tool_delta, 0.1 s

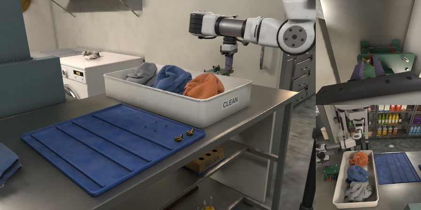R 355 291 1379, 0 100 0, -55 0 -84, 27. Base. Camera 403, -1 33 94, 100 3 0

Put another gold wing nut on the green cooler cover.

R501517466500499499499 B500500500
